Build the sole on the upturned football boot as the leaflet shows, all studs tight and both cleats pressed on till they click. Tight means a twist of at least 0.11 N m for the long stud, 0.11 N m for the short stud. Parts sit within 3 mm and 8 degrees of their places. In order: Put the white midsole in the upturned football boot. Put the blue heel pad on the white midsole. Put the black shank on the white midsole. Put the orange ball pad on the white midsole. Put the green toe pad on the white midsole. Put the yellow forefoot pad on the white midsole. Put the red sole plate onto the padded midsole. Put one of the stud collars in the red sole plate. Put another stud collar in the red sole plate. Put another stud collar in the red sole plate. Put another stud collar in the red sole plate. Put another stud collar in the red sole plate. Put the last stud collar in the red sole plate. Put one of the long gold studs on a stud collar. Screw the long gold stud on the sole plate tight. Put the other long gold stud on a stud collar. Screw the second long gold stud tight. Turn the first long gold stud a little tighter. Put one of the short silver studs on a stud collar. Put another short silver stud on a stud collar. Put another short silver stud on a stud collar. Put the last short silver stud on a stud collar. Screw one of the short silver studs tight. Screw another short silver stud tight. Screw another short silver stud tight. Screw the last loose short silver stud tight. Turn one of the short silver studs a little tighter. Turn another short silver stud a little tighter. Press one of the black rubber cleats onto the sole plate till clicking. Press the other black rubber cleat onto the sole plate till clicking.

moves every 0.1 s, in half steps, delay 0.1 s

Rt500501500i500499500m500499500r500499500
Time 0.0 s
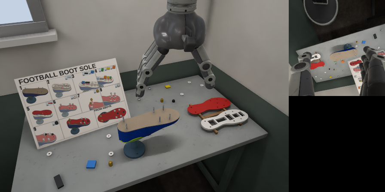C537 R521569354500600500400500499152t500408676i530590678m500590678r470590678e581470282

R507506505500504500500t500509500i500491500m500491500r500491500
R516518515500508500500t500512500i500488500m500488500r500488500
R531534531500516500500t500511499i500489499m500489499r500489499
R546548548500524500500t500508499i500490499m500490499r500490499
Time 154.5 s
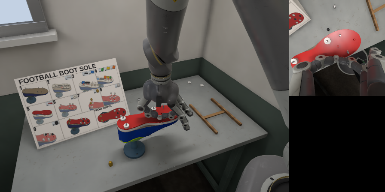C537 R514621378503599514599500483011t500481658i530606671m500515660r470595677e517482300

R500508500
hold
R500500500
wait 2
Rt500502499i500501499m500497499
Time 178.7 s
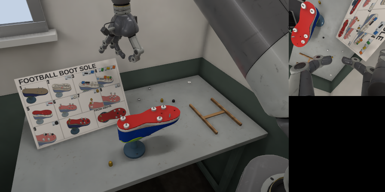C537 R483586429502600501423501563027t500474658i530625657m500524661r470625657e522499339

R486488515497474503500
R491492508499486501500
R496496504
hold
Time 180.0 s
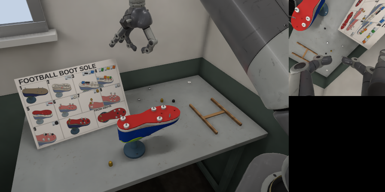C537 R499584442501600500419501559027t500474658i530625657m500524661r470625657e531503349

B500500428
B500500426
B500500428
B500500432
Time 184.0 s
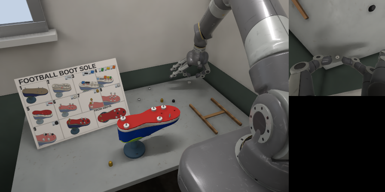C537 R570644488499599517401497512027t500474658i530625657m500524661r470625657e570522397

R501536555508468503500
R503518543506478503500
R503508527504488502500
R499502514
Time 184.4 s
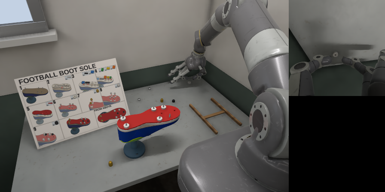C537 R569656501492598520402495483027t500474658i530625657m500524661r470625657e576538402

R498498504503498500500
hold
hold
R500500500
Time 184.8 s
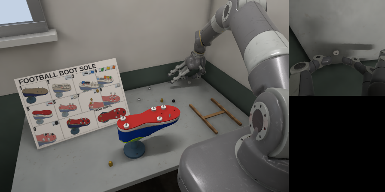C537 R569656502491597521402495481027t500474658i530625657m500524661r470625657e576539402

hold
hold
R500510500496500496500
R499518501490500492500
R496528501489502491500
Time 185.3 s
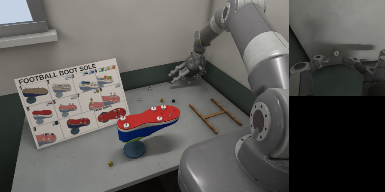C537 R569657502493598519402496481027t500474658i530625657m500524661r470625657e576541403

R499530501490502492500
R499526501495500494500
R501518501
R500510500
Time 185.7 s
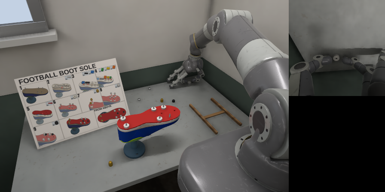C537 R569663503497599514402500482027t500474658i530625657m500524661r470625657e571551405

hold
hold
Rt500504500m500495500
Rt500505500
Rm500494500
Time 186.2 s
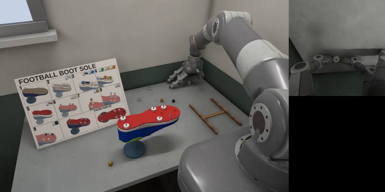C537 R569664503498599514402500482025t500475658i530625657m500523661r470625657e571552405

Rt500504500m500494500
Rt500503500m500494500
Rt500503500m500494500
Rt500500499i500499500m500498499
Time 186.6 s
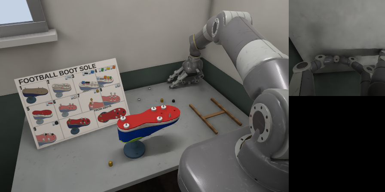C537 R569664503498599514402500482014t500479659i530625657m500517661r470625657e571552405

Rt500501498i500497503m500496497r500495504
Ri500493506m500495496r500493506
Rt500504498i500492506m500494497r500493506
Ri500492507m500495498r500492506
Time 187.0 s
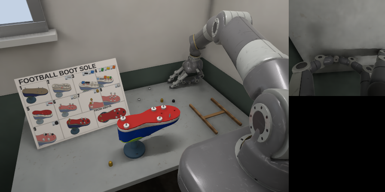C537 R569664503498599514402500482012t500479658i530622660m500514659r470620661e571551405

Ri500492506r500492506
Ri500492506r500492506
R504502502i500491506m500494498r500492505
R504490502i500492506r500492505
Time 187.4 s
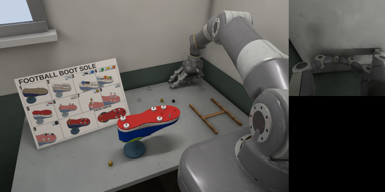C537 R568664503497599513402499482012t500479658i530617663m500515660r470612667e571552405

R503476497500502497500i500493505r500492505
R496456477500514497500r500492505
R483442454500526497500t500503498i500502499m500496498r500494503
R474436432501534499500i500506496m500497498r500499500
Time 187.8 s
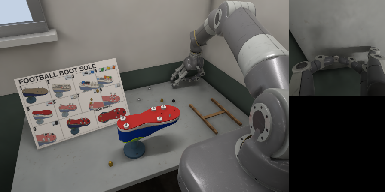C537 R568657499498599514401500489012t500479658i530605672m500515661r470601674e571544404

R472440418500540500500i500508495m500496498r500503498e455382459
R470442416499544499500r500503498e447394453
R469444415499544499500t500504498i500502498m500495497r500500499e449408449
R466444415497544500500i500499500m500494497r500497502e450416445
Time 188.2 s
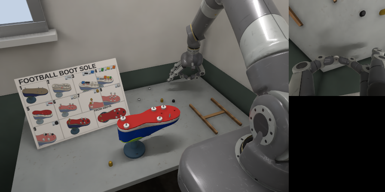C537 R562643482503599515402500520012t500480658i530611668m500515661r470602673e562518395

R465442413497544500500i500496503r500495503e449424441
R466442412497544500500i500492505r500495503e449430438
R467448409497542500500i500493504
R465454408497542500500i500498501r500497501
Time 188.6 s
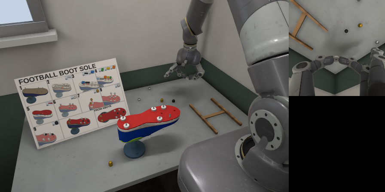C537 R556633465506599514412499547012t500480658i530608670m500515660r470598675e552500381

R464458406496544498500i500498501
R461462406496544498500i500496502
R461464403497544500500
R463470402497544500500
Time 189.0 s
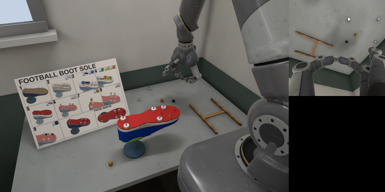C537 R547622441511599510435499576012t500480658i530602674m500515660r470595676e543487365

R463478399497542500500i500497501
R460484399497542500500
R460486399496544498500i500497501
R464492400496544498500i500497501
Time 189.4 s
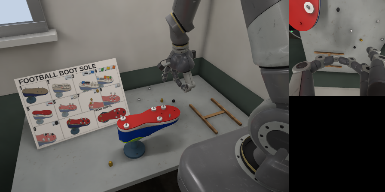C537 R539617419512599506464499593012t500480658i530598675m500515660r470595676e539479348

R468498402497542500500
R465500402497542500500
R463500402497542500500
R465500413499538499500
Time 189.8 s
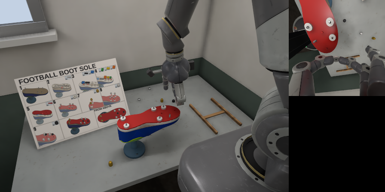C537 R533617400513599502492499600012t500480658i530595676m500515660r470595676e538474335

R473500428499530499500
R483500451497520500500
R490500471499512501500
R495500488
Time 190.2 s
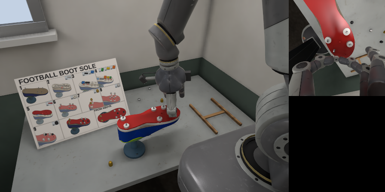C537 R527617384514599498515500599012t500480658i530595676m500515660r470595676e540471327

Rm500495497
Rt500502499i500504498m500497498r500504498
Ri500509496r500509496
Ri500511495r500511494
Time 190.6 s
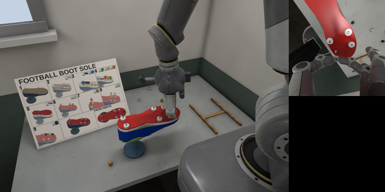C537 R526617382514599498517500598012t500480658i530597675m500515660r470597675e541471327

Ri500509495r500510495
Ri500506496r500507496
hold
hold
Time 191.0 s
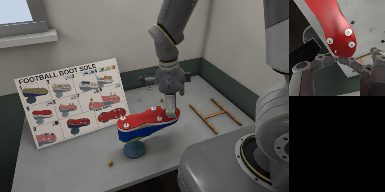C537 R526617382513599498517500599012t500480658i530607670m500515660r470608669e541471327

R497502500i500502499r500501499
R492504500
R490506501
R492506500
R492506500
